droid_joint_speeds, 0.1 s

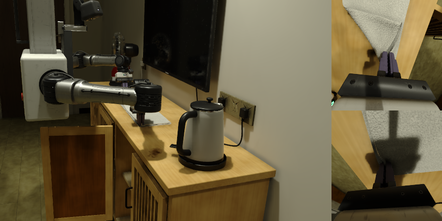R joints 92 41 -96 123 88 -85 -8, 420 -139 799, 1 0 -100, 100 0 1, 3. L joints 90 67 -85 116 105 -79 -41, 452 282 860, 0 -34 -94, -100 0 0, 3. Torso joints 137. Base. Camera -22 -1497 1285, 37 88 -28, 93 -37 5

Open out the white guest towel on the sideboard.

[0.19, 0.08, 0.15, -0.04, 0.14, -0.14, -0.13, 0.98, 0.12, -0.11, 0.09, -0.09, 0.11, -0.15, 0.07, 0.99, -0.001, 0.000, 0.000, 0.00]
